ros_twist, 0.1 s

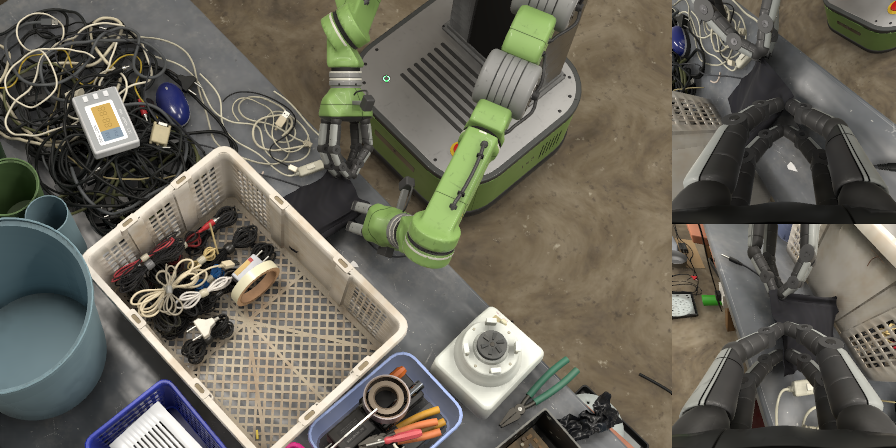R 533 157 45, 56 65 -52, 83 -37 42, 0, tips 18 -5 147, 18 5 148, -18 7 149, -18 -7 149. L 575 250 42, -1 -63 -78, -60 63 -50, 0, tips 18 8 148, 18 -7 148, -18 -5 149, -18 5 149. Camera 1145 805 1795, -28 -30 -91, -75 66 1

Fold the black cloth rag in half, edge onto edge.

right_twist: {linear: {x: 0.000, y: 0.000, z: 0.000}, angular: {x: 0.00, y: 0.00, z: 0.00}}
right_gripper: {position: 0.000}
right_thumb: {thumb_x: 0.000, thumb_y: 0.000, thumb_z: 0.000}
right_index: {index_x: 0.000, index_y: 0.000, index_z: 0.000}
right_middle: {middle_x: 0.000, middle_y: 0.000, middle_z: 0.000}
right_ring: {ring_x: 0.000, ring_y: 0.000, ring_z: 0.000}
left_twist: {linear: {x: 0.000, y: 0.000, z: 0.000}, angular: {x: 0.00, y: 0.00, z: 0.00}}
left_gripper: {position: 0.000}
left_thumb: {thumb_x: 0.000, thumb_y: 0.000, thumb_z: 0.000}
left_index: {index_x: 0.000, index_y: 0.000, index_z: 0.000}
left_middle: {middle_x: 0.000, middle_y: 0.000, middle_z: 0.000}
left_ring: {ring_x: 0.000, ring_y: 0.000, ring_z: 0.000}
